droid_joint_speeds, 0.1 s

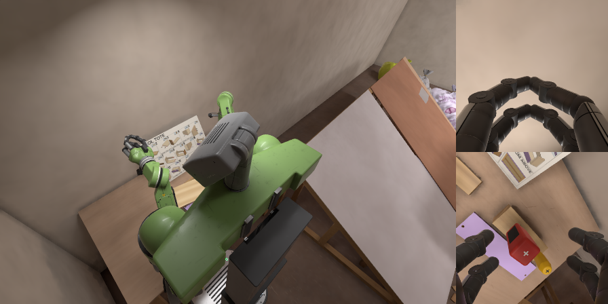R joints 28 15 62 52 59 -149 70, 558 -462 278, 22 -16 -96, 76 -60 27, 84, tips 19 -51 147, 18 50 147, -18 50 147, -18 -50 147. L joints -23 -24 64 105 -5 -67 -86, 583 72 494, 100 -7 1, 6 89 46, 0, tips 19 2 145, 18 -6 147, -18 -5 145, -18 3 145. Torso joints 736. Base. Camera -171 251 1158, 47 -49 -74, -70 -71 3

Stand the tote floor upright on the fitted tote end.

[-0.39, -0.01, 0.14, -0.06, 0.05, 0.08, 0.02, 0.07, 0.000, -0.064, 0.001, 0.000, 0.052, 0.001, 0.000, 0.055, 0.001, 0.000, -0.054, 0.001, -0.01, 0.01, 0.00, -0.01, -0.01, 0.00, 0.00, 1.00, 0.000, 0.000, 0.000, 0.000, 0.000, 0.000, 0.000, 0.000, 0.000, 0.000, 0.000, 0.000, 0.000, 0.000, 0.000, 0.00]
